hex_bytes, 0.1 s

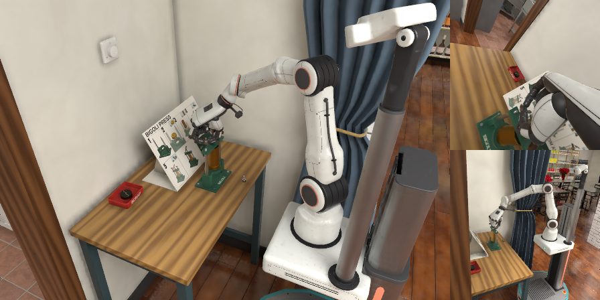R -82 806 1263, -3 99 13, -99 -1 -12, 3, tips 25 48 154, 26 80 156, 9 64 89, -14 62 79, -31 59 72. Base. Camera 1889, 0 55 83, 100 0 0

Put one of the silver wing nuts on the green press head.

8087FB809800800800FFF800800800800800800800800800800800800800800800800800800
